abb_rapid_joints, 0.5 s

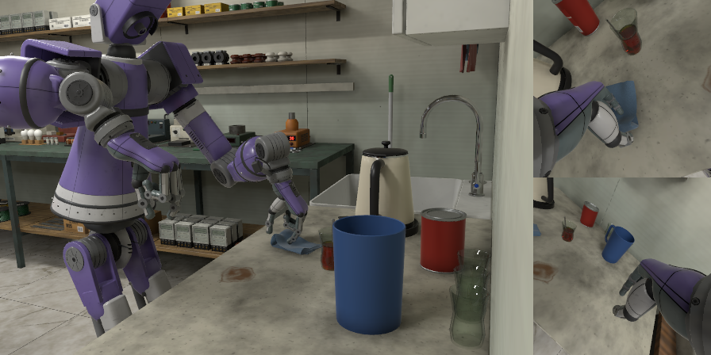R joints 86 95 -80 121 77 -49 19, 389 -371 205, 0 0 -100, 98 20 0, 11, tips 15 28 124, 15 65 125, 7 43 74, -10 40 66. L joints 38 15 -36 101 19 -104 43, 413 72 30, -40 -3 -92, -91 -8 40, 26, tips 15 -18 124, 15 -75 125, 6 -43 74, -10 -41 66. Torso joints 527. Camera 888 -1010 415, -42 89 -20, 91 42 -4
T_ROB_R: MoveAbsJ [85.6,94.9,-80.2,120.6,77.4,-49.4,18.7], vmax, fine, tool0;
T_ROB_R: g_MoveTo 11.2;
T_ROB_R: Set_thumb [15.0,28.1,124.0];
T_ROB_R: Set_index [15.2,65.3,125.1];
T_ROB_R: Set_middle [6.5,43.2,74.2];
T_ROB_R: Set_ring [-9.9,40.5,65.7];
T_ROB_L: MoveAbsJ [37.7,14.6,-35.8,100.8,19.2,-103.8,43.0], vmax, fine, tool0;
T_ROB_L: g_MoveTo 26.0;
T_ROB_L: Set_thumb [14.8,-18.2,124.2];
T_ROB_L: Set_index [14.9,-74.9,125.1];
T_ROB_L: Set_middle [6.1,-43.5,74.1];
T_ROB_L: Set_ring [-9.8,-40.6,65.7];
Set_torso [527.0];

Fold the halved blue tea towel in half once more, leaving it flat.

T_ROB_R: MoveAbsJ [85.6,94.9,-80.2,120.6,77.5,-49.3,18.6], vmax, fine, tool0;
T_ROB_R: Set_thumb [15.0,28.2,124.0];
T_ROB_R: Set_index [14.3,65.7,124.9];
T_ROB_R: Set_middle [6.5,43.1,74.3];
T_ROB_R: Set_ring [-9.9,40.8,66.1];
T_ROB_L: MoveAbsJ [50.4,12.3,-38.1,79.8,36.6,-109.8,41.4], vmax, fine, tool0;
T_ROB_L: g_MoveTo 26.3;
T_ROB_L: Set_thumb [15.0,-18.6,124.2];
T_ROB_L: Set_index [14.8,-74.9,125.1];
T_ROB_L: Set_middle [6.1,-43.5,74.2];
T_ROB_L: Set_ring [-9.8,-40.6,65.8];
